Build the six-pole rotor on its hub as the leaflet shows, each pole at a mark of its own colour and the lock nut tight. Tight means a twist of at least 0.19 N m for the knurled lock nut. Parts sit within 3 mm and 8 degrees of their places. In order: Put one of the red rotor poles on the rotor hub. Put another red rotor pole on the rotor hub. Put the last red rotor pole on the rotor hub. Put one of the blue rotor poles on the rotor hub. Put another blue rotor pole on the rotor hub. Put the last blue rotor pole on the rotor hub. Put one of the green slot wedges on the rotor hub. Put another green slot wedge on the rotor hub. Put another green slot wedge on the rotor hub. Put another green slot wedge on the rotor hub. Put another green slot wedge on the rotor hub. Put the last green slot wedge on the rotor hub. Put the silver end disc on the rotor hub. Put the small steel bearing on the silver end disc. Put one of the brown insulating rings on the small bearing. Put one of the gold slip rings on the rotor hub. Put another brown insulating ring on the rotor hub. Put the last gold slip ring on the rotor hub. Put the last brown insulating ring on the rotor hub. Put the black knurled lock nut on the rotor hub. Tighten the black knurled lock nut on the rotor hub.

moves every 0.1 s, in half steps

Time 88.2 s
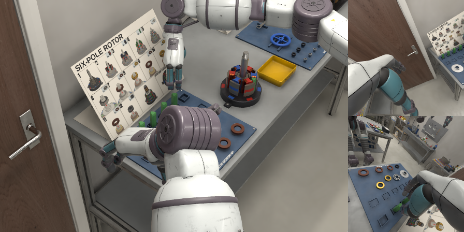C545 R501778567501600499484500401028t521534653i533582655m509582654e607711565 L484701406500600500586500449119t521514652i530370654m506370654e522702293

R486550498502502502500e487522492
hold
R502502502
hold
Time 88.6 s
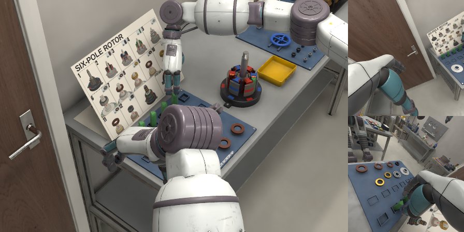C545 R501783567500600500483500401028t521534653i533582655m509582654e605713564 L484700406500600500586500449119t521514652i530370654m506370654e522703293

hold
hold
R498526500500504500500
R498546498500508502500t500502500i500498500m500499500
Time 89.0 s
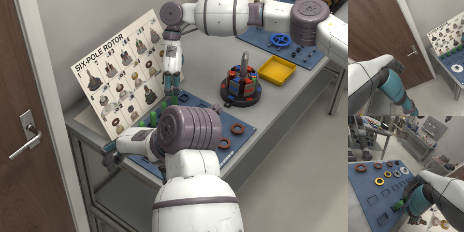C545 R500786567500600500482500402028t521534653i533582655m509582654e605714564 L484700406500600500586500449119t521514652i530370654m506370654e522703293

R500552498t500505500i500494500m500495500
R500536500t500505500
R500520500t500505500i500494500m500495500
R500512498t500504500i500494500m500495500
